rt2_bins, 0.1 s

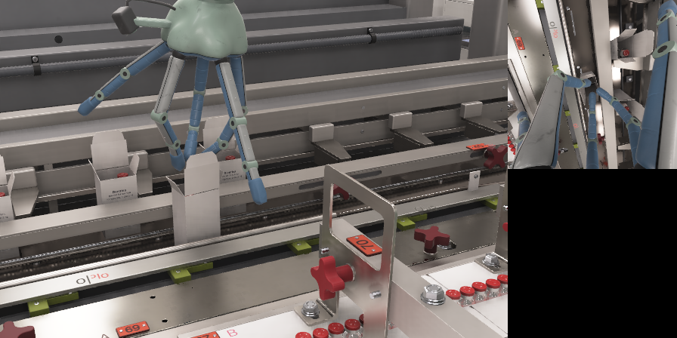R 707 175 108, 13 12 -98, 49 -87 -4, 16, tips 0 -15 191, 138 -45 166, 8 12 191, -8 11 191, -137 -44 167. Camera 2 407 381, 85 -38 -36, -41 -91 -1

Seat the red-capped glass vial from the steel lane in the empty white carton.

0 129 128 139 129 127 128 221 128 124 128 128 128 128 130 131 128 126 131 128 128 128 128
